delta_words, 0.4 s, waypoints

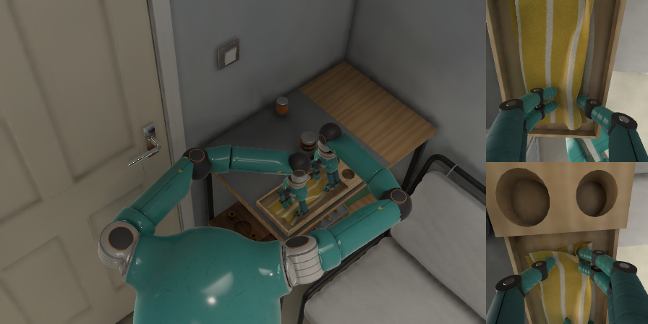R 277 1574 1156, 1 100 -2, 63 -2 -78, 33, tips 0 -26 145, 12 26 146, -12 24 147. L 170 1575 1048, 0 100 1, 63 1 -78, 28, tips 0 23 145, 12 -23 146, -12 -22 146. Base. Camera 1604, 0 79 62, 100 -1 0

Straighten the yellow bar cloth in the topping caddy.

R right 3 down 2 near 4 tipaway 0 open 15t500492501i500507500m500508500 L down 2 away 1 tipaway 0 open 2i500500499m500500499 B500500500
